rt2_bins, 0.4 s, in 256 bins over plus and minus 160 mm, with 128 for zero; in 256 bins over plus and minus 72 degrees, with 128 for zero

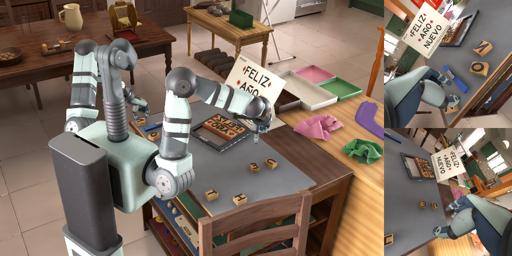R 434 -300 277, 0 0 -100, 97 26 0, 30, tips 12 10 105, 13 68 105, 6 36 62, -8 34 55. L 484 328 90, -1 -1 -100, -89 45 0, 17, tips 13 -18 105, 13 -61 106, 5 -36 62, -9 -34 55. Base. Camera -661 -838 1108, 66 50 -55, 61 -79 0

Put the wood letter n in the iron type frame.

0 128 127 128 128 128 128 159 128 128 128 128 128 128 128 128 128 128 128 128 130 80 128 129 128 187 184 128 130 128 128 126 128 128 128 128 128 128 128 128 128 128
